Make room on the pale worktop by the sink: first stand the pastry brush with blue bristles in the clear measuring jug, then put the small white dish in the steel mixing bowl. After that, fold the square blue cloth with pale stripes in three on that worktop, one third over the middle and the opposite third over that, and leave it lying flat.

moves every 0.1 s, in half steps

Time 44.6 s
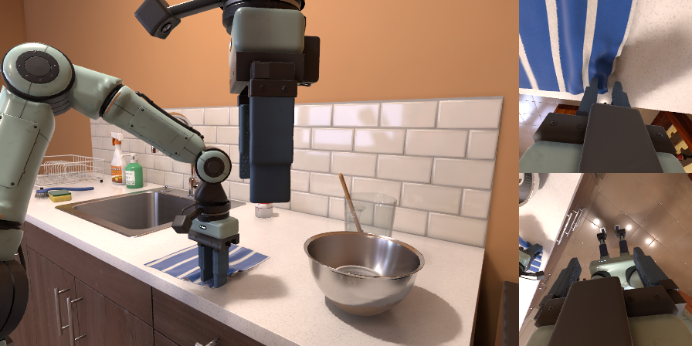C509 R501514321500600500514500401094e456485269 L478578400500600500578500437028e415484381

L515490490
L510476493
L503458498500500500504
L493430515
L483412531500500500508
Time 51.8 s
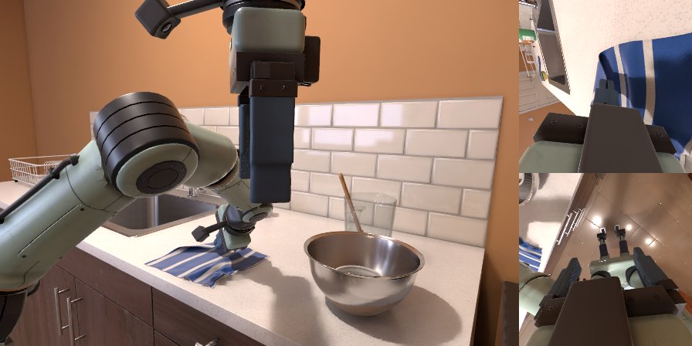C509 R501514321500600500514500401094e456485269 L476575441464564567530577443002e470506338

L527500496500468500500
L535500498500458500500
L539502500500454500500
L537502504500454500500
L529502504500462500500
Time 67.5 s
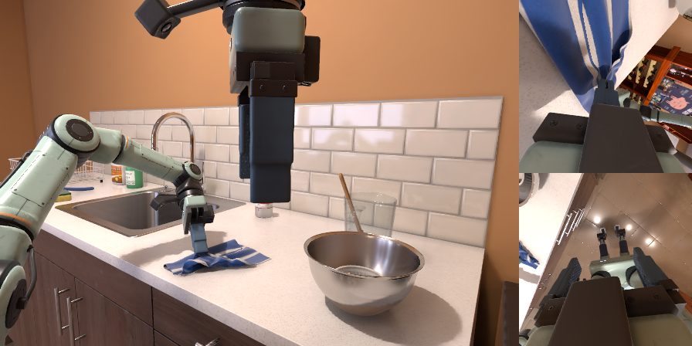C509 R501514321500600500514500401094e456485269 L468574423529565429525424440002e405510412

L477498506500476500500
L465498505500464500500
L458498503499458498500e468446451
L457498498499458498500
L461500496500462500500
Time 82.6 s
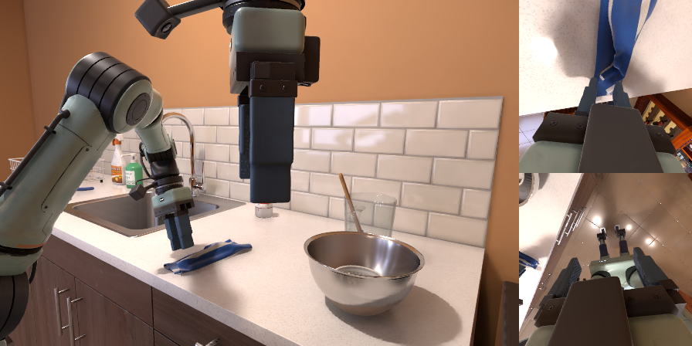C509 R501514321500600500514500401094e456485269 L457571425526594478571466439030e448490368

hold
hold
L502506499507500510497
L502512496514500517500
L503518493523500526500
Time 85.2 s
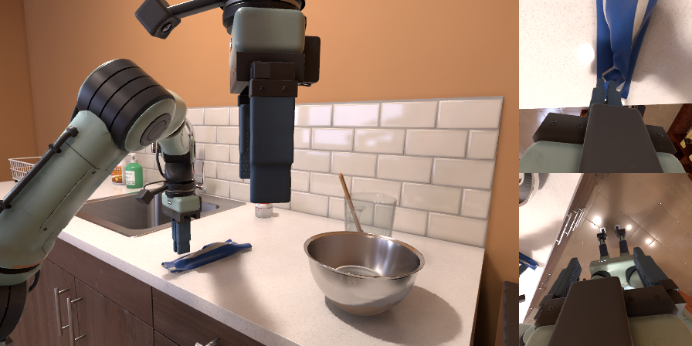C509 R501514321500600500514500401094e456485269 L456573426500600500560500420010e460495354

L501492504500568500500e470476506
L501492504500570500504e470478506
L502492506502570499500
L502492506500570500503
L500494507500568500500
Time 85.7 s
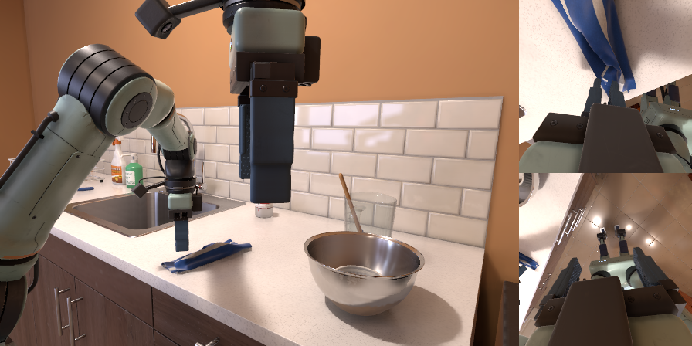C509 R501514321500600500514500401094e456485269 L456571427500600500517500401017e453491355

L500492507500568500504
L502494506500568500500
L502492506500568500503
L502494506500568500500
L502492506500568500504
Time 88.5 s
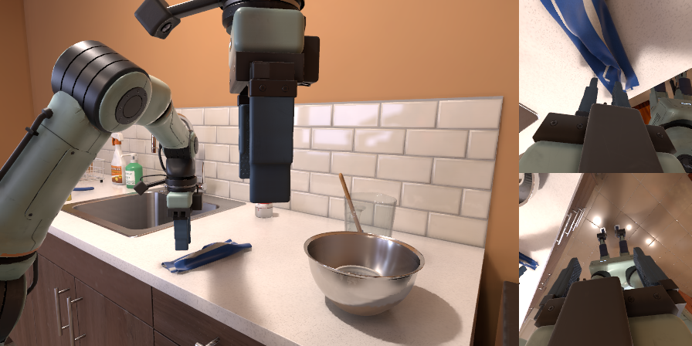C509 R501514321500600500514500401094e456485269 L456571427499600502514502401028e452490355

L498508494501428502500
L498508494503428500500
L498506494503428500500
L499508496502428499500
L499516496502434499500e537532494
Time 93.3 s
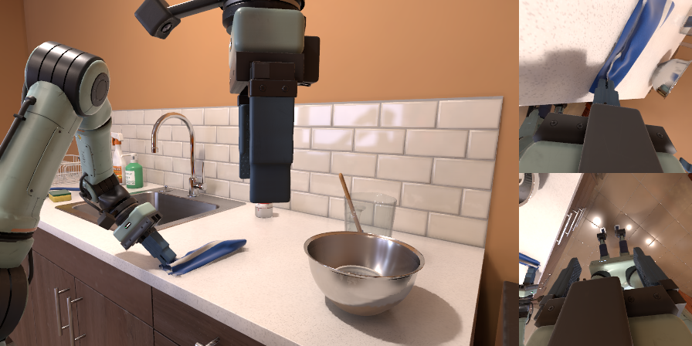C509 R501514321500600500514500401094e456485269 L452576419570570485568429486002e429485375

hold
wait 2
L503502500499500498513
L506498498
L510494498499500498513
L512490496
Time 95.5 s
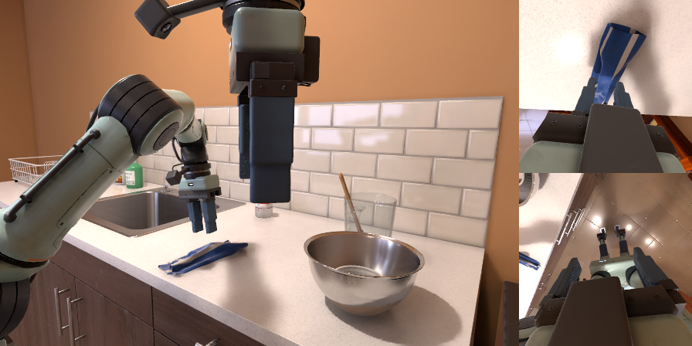C509 R501514321500600500514500401094e456485269 L469565437511599493581487443035e459498367

L577520554516528523500
L564516543515524519500
L541510527
L522504514506508505500
hold
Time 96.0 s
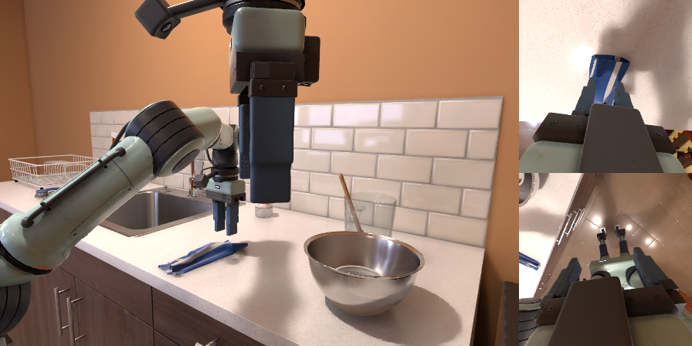C509 R501514321500600500514500401094e456485269 L479567444500600500574500432035e466506371

hold
hold
hold
L507514510500500500497
L515528519500500500510
L518546519500500500504
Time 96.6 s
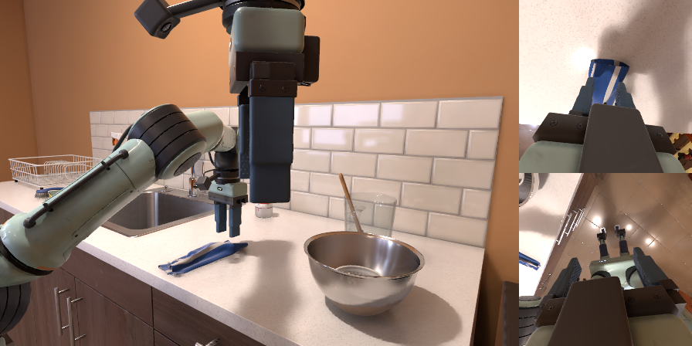C509 R501514321500600500514500401094e456485269 L481570446500600500574500432045e466507372

L515554511
L509552503500500500493
L506544498500500500508
L505530497
L507516495500500500506e511510495
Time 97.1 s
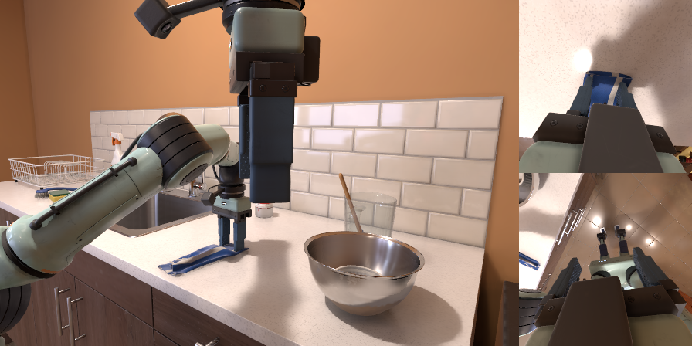C509 R501514321500600500514500401094e456485269 L483578446500600500574500432050e468511373

L507506493
L509502491
hold
hold
hold
hold
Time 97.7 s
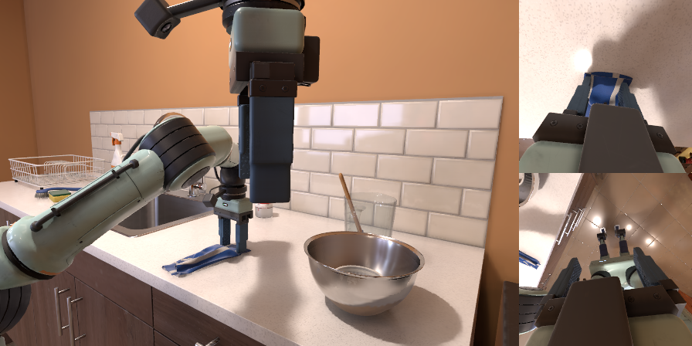C509 R501514321500600500514500401094e456485268 L484579445500600500574500432050e470512372

L502482499
L499462498498502497500
L490440492489504488500
L476430487478506476490
L464440476466506465500
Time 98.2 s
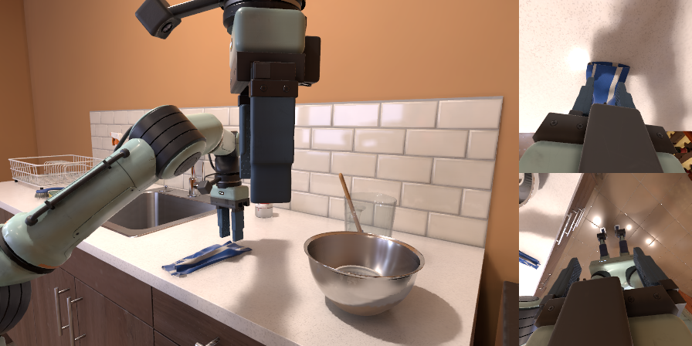C509 R501514321500600500514500401094e456485268 L482570444507600494572491431040e466508374

L458456471459508458491e428458550
L460474467459508458500
L465486468464508462500
L477492477474506474500
hold
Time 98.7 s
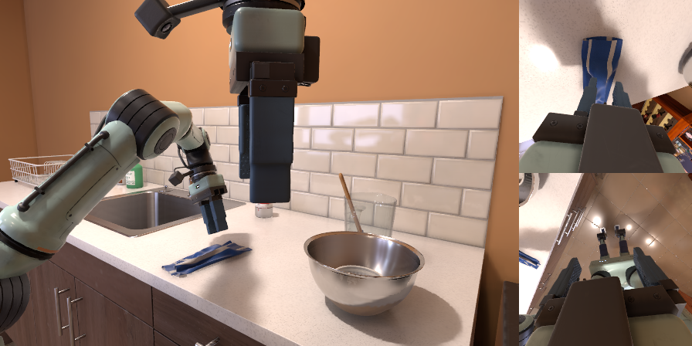C509 R501514321500600500514500401094e456485269 L475566439529591469562458434031e453501382

L497498495
hold
hold
L504510495511498512494
L509520489523498523487
L515530482536496538500e553494412
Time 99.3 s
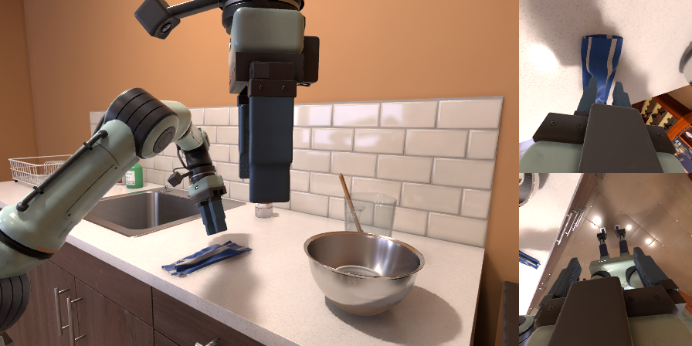C509 R501514321500600500514500401094e456485269 L475567438526592472564461433031e454500381

L517532479544496545483e568506394
L515534480543496543500e573520395
L511536485537496535509
L504532495525498522500
L497530502514498512506
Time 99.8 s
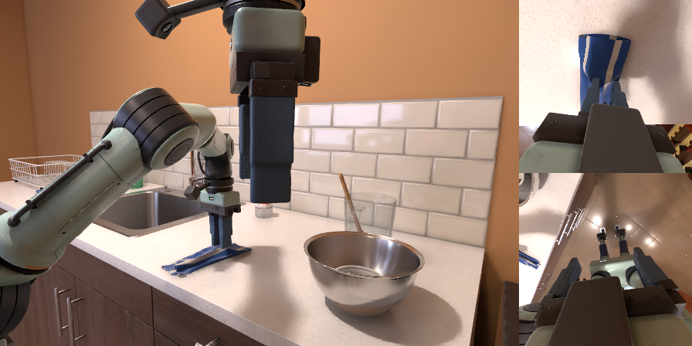C509 R501514321500600500514500401094e456485269 L478573434502600498571497430023e466503363

L493524507
L491524509
L492522506
L495520503
L498514501
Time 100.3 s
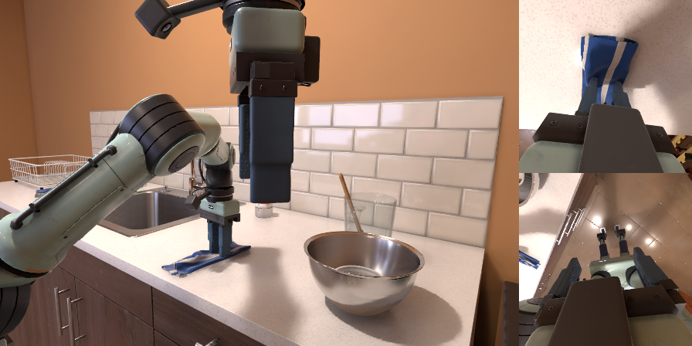C509 R501514321500600500514500401094e456485269 L476578436500600500571500430029e467505363

L500508500500500500503
hold
hold
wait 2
L497490500499498498500
L497480500499494498500
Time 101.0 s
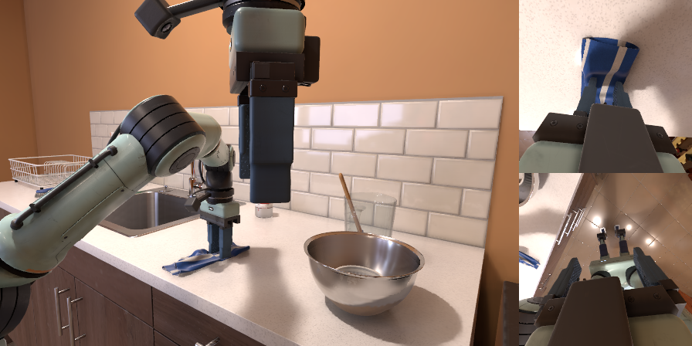C509 R501514321500600500514500401094e456485269 L476579436500600500571500430032e467505363

L496468498499492498500
L497464495500492500494
L490470485
L481482472500496500486e494486470
L467490457e492482454
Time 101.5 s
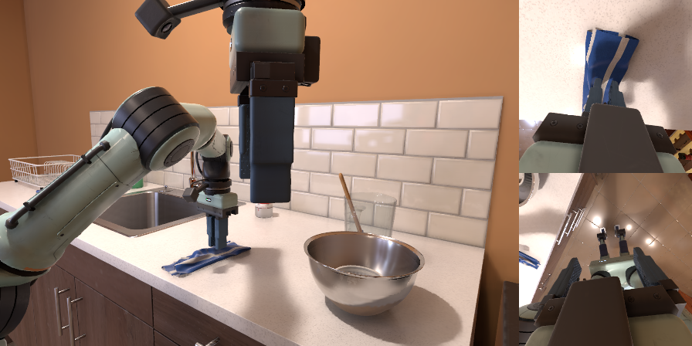C509 R501514321500600500514500401094e456485269 L475573434500600500574500433016e465502361

L459494445500498500497
L462502449
L470512460500500500507
L481520479
L485522493498500501512
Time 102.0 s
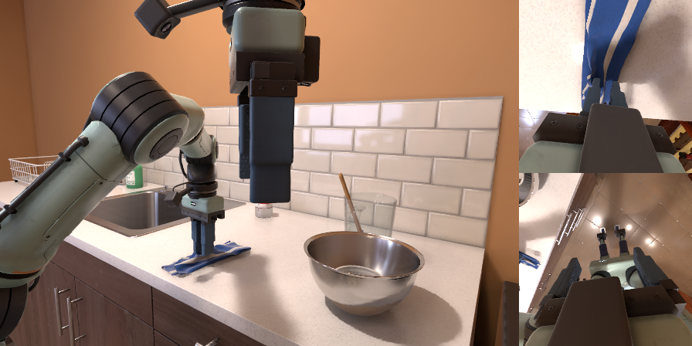C509 R501514321500600500514500401094e456485269 L468574425501600500575500434020e464499352

L491522501
L493522505
L495522503
L497520502
L498514501
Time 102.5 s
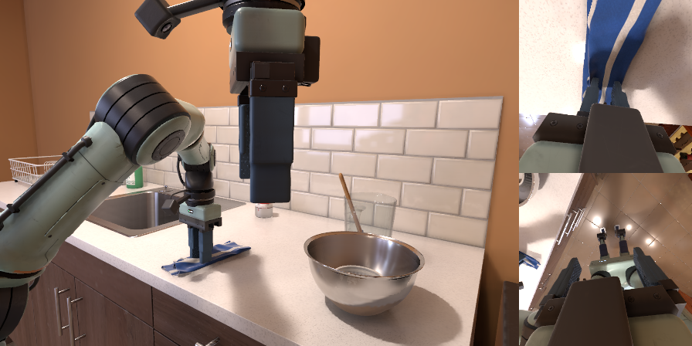C509 R501514321500600500514500401094e456485269 L467578426500600500575500434025e464500354

hold
hold
hold
L500484500500502500500
L500464500500506500503
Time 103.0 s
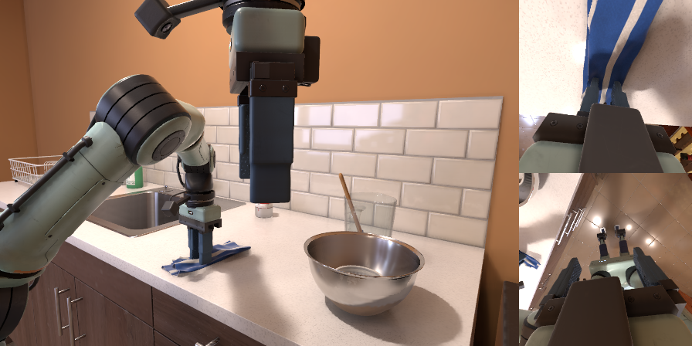C509 R501514321500600500514500401094e456485269 L467578426500600500575500434025e464500354

L500452500500522500500
L500452500500540500500e477476494
L497464500500556500500e472474498
L497474500500564500503e470474502
L497480500500568500500
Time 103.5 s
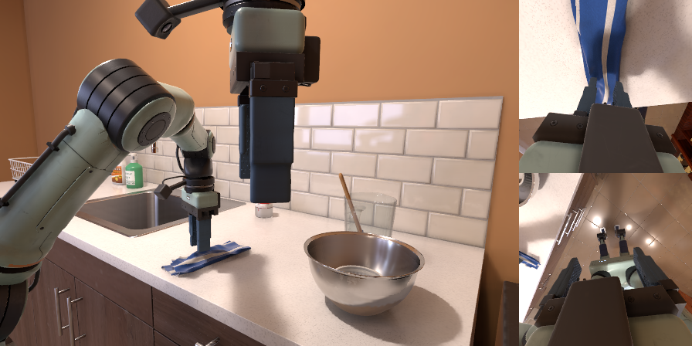C509 R501514321500600500514500401094e456485269 L466570426500600500552500414031e460495353

L497482500500568500500
L497482500500568500500
L497484500500568500504
L498484501500568500500
L499484498500568500500e466478507
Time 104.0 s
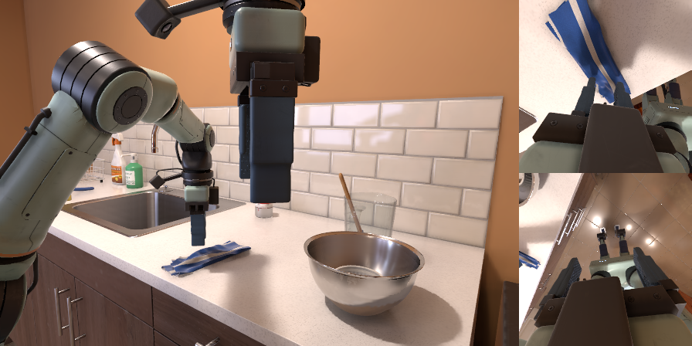C509 R501514321500600500514500401094e456485269 L466567426500600500507500400035e452490355

L499484498500568500500e467480506
L499484498500568500504e467482506
L497484500500568500500
L497484500500568500500
L497484500500562500500
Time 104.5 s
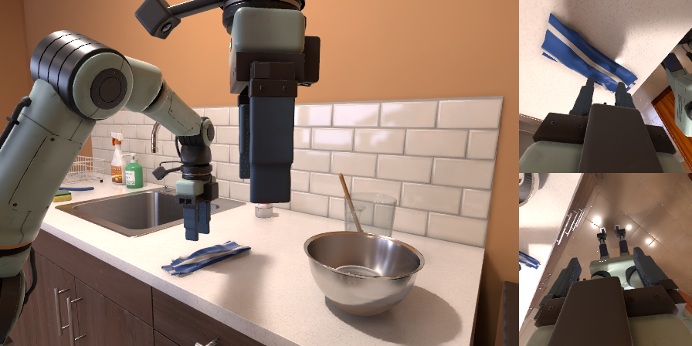C509 R501514321500600500514500401094e456485269 L466563425500600500462500408039e445486356

L500486500500552500500
L500492500500534500500
L500496500
hold
hold
hold
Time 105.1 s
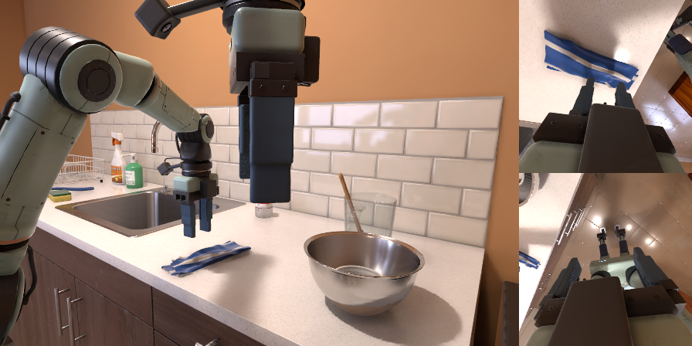C509 R501514321500600500514500401094e456485269 L465562425500600500445500417039e441484357

L495504496500486500500
L490508492500470500500
L484512487500452500500
L481514484500440500497
L480516482498434501500
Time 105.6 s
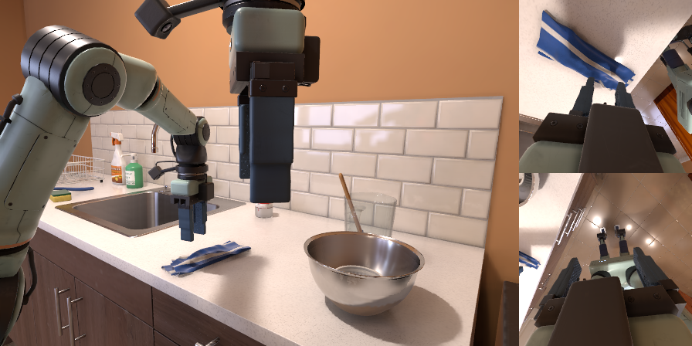C509 R501514321500600500514500401094e456485269 L463564424500600500467500406036e443485354

L479516480497432500500
L479518480497430500500e537518472
L479516480499430498497
L479518480500430500500
L479516480500432500500
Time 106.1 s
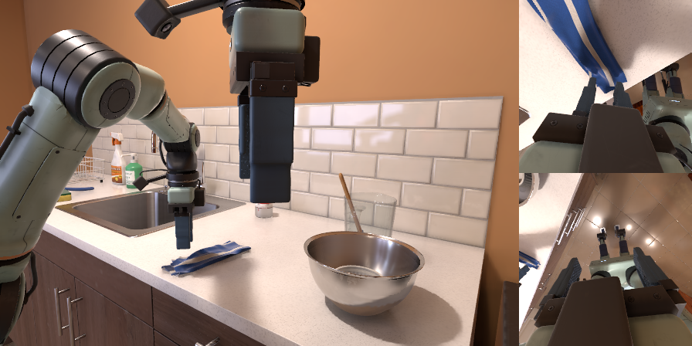C509 R501514321500600500514500401094e456485269 L459567420501600499514499401033e450488349

L479516480498432501500
L477516482497430500497
L479518480497430500500
L477518482499430498500
L479518480500432500500
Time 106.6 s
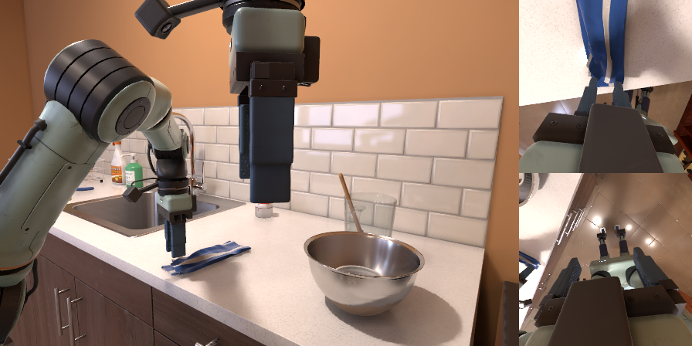C509 R501514321500600500514500401094e456485269 L455570416502600499558498418030e456492345

L479518480498434501500e535528483
L481528484498442501500e534528489
L485536489498454501497e529524497
L491542491500470500497
L495538496500486500505
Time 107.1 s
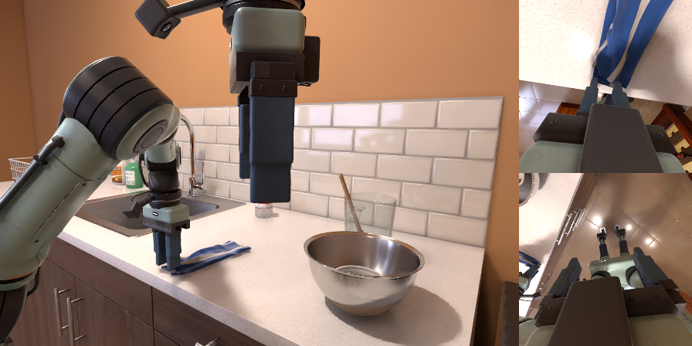C509 R501514321500600500514500401094e456485269 L451576413502600499582498442027e462497343

L500526497
L505514497500500500509
L507506495
L510502493500500500507
L510502493
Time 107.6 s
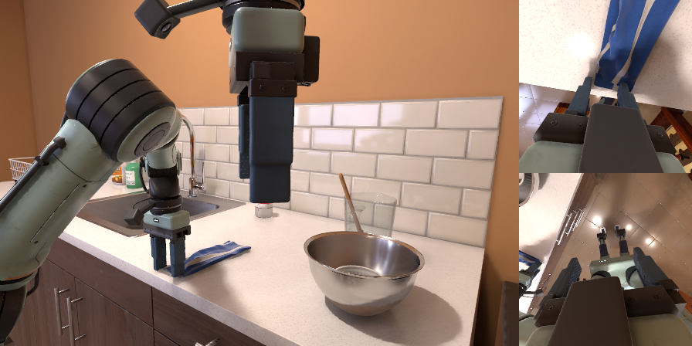C509 R501514321500600500514500401094e456485269 L452579413502600499582498443048e462497343

L510502493
hold
L505502497
hold
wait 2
L502484499
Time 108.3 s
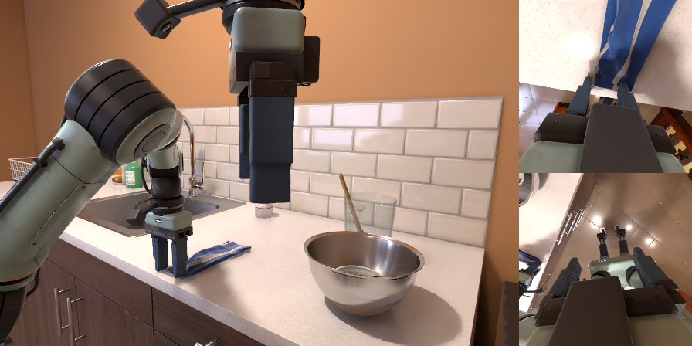C509 R501514321500600500514500401094e456485269 L453579412502600499582498443048e463498342

L502466503501498502492
L506454523501486502500
L508452543502472503484
L511462558501462502500
L512472560500460503500
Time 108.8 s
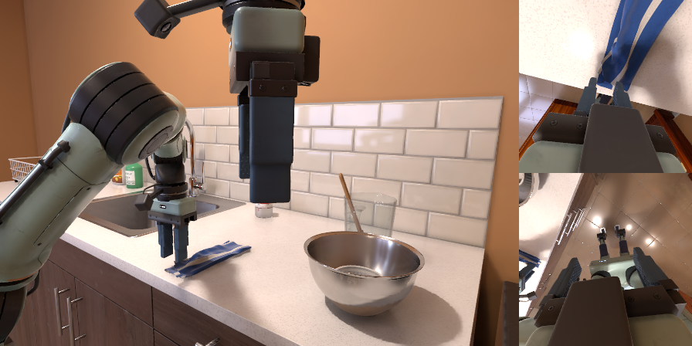C509 R501514321500600500514500401094e456485269 L455571417501600500588499453032e463498344

L508484543500470503500
hold
hold
hold
hold
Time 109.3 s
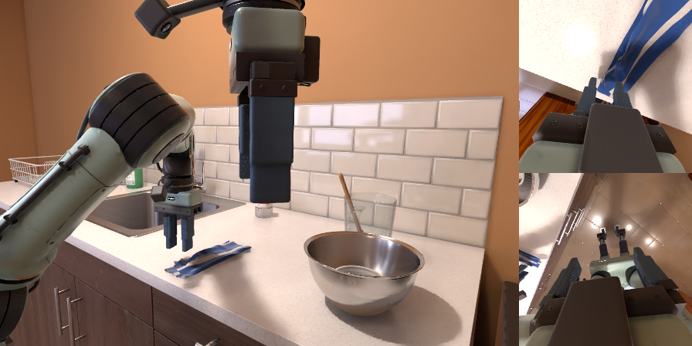C509 R501514321500600500514500401094e456485269 L456569422499600500594500465032e465500349

L495512496503494505495
L491522491505488514492e529530482
L489534488507486517500e537538479
L489538491504486517500e535538483
L493536493e523528491
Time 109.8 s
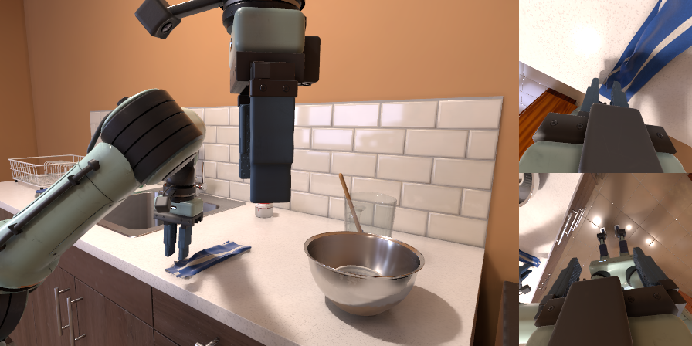C509 R501514321500600500514500401094e456485269 L454574421491600502595509472024e469505346

L495530496502494506495e515518497
L500520497501498502500
L504510499501500502494
L509506499
L509502499500500500494
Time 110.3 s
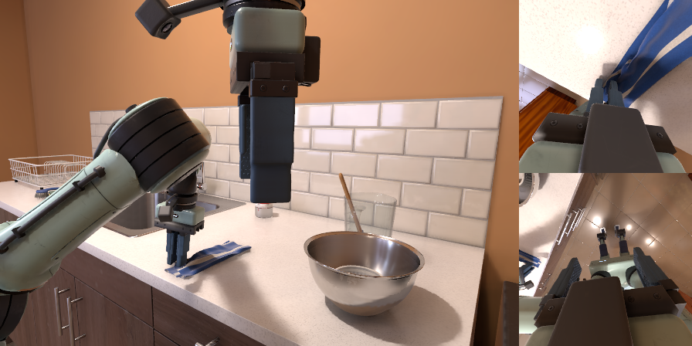C509 R501514321500600500514500401094e456485269 L454578420489599503596511473003e471507346

L510502498500500500494
L510500498500500500495
L509502496
hold
hold
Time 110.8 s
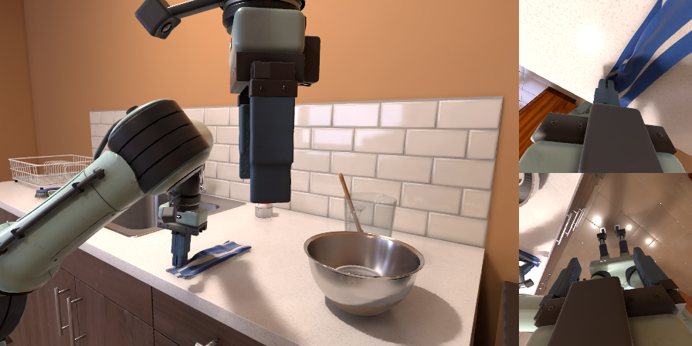C509 R501514321500600500514500401094e456485269 L456578420489599503596511473002e472507345

L500500500
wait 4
L503490498498500490500
L505480494495500482500
L511468488492500471500
L513464481492498467500
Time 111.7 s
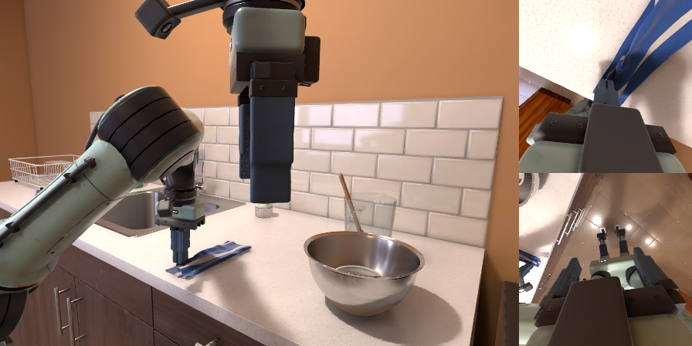C509 R501514321500600500514500401094e456485269 L457575419499600500596501473002e469504346

L517462479490498465500
L517466479492496467500
L512476486493498476500
L506486491
hold
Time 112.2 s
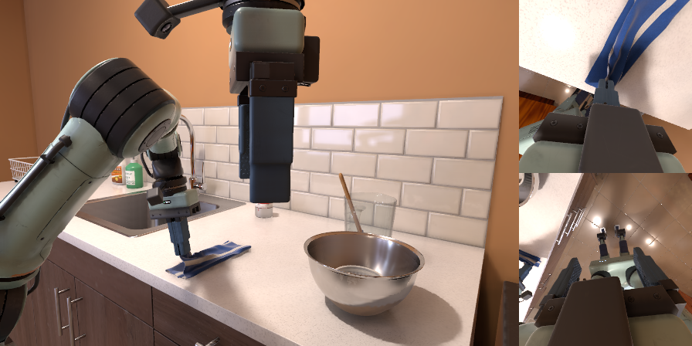C509 R501514321500600500514500401094e456485269 L459569416516599495595483475002e462496346

hold
hold
L494500495498494490500
L489502491497488478500
L482504485493482466500e468474513
L481506487493482459500
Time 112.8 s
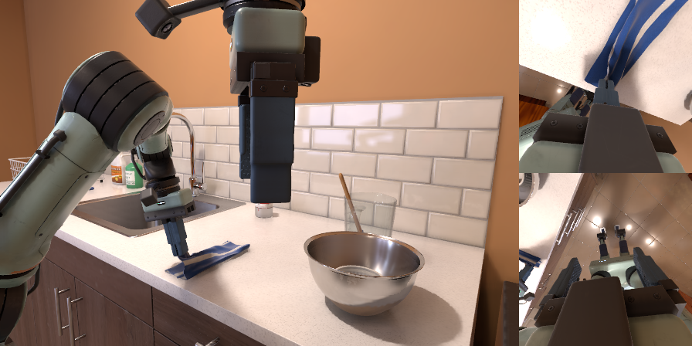C509 R501514321500600500514500401094e456485269 L458570414525597495594474480002e459494347

L479512490494482456500
L481516497495482455500
L483520500495484455500
L485522503494484453500
L488524504495488455500e437476573
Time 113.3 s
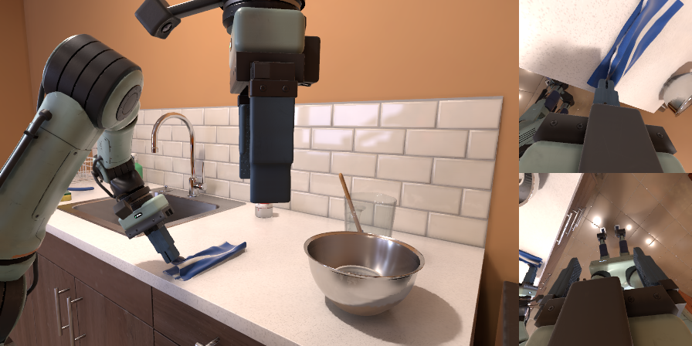C509 R501514321500600500514500401094e456485269 L455573413554584495584446492002e448488355

L489524505496490459500e445486575
L493516505499494471500
hold
L500502500
hold
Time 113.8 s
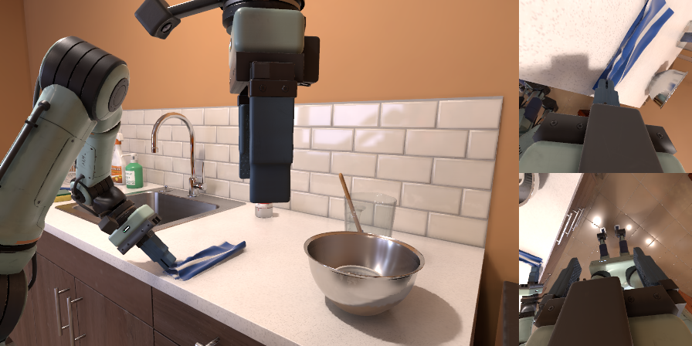C509 R501514321500600500514500401094e456485269 L453576414569572497572431496002e441486365

hold
hold
L500502500
L500502500500500500513
L504500499
L507494500500500500526
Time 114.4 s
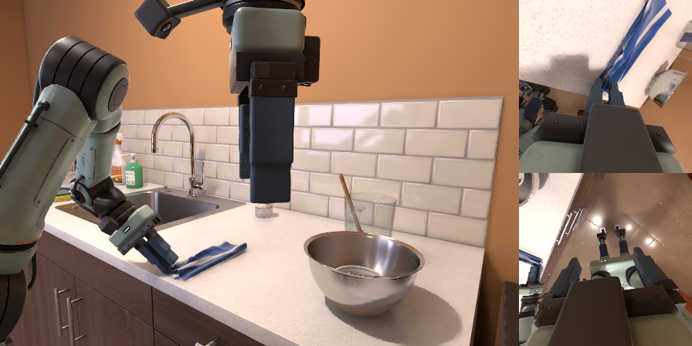C509 R501514321500600500514500401094e456485269 L454575414570571497571430496024e441486365

L512490499
L510494500
L497484500500500507500
L481474501500500517500
L467460501500500532500
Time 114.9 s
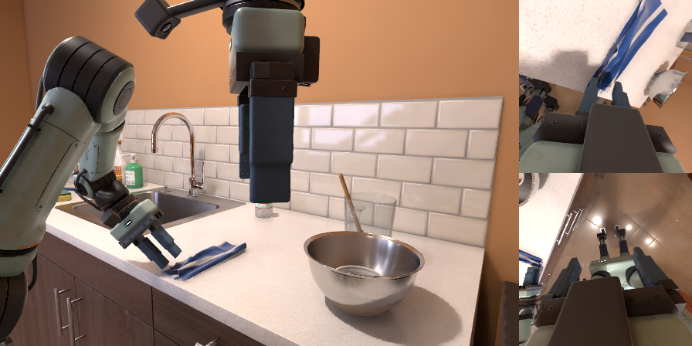C509 R501514321500600500514500401094e456485269 L453572414566575497575434496028e444487362

L463454504502500545500
L477450506505508553500
L498454511506516557500
L527462521507530551500
L551472528508542546505
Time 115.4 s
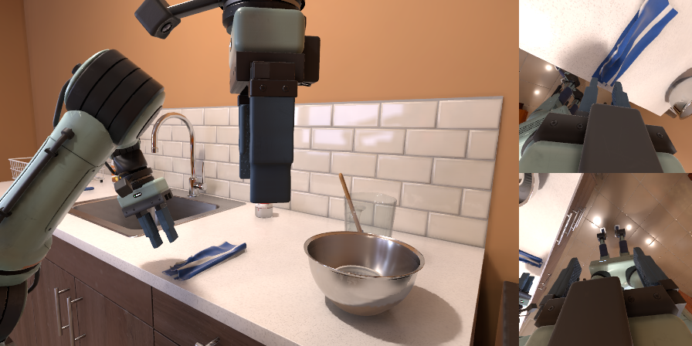C509 R501514321500600500514500401094e456485269 L451563416536593496592464486028e457493351

L566478535509550540500
L573478535511554536518
L569472532512556535500
L567466529516556533513
L557464526516550530500
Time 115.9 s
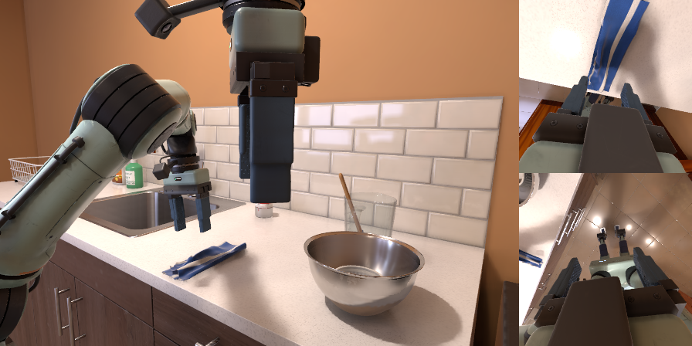C509 R501514321500600500514500401094e456485269 L465558422509599495586490451060e462497350

L548468520514542524500
L531478513509528516500
hold
hold
hold
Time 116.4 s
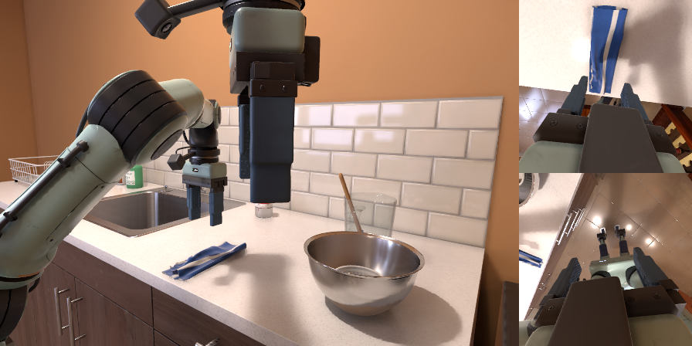C509 R501514321500600500514500401094e456485269 L470555424500600500578500438060e464499350

hold
L511512519502500499495e510512518
L522524538500500500488
L537542567
L548556586500498500494
L553564597
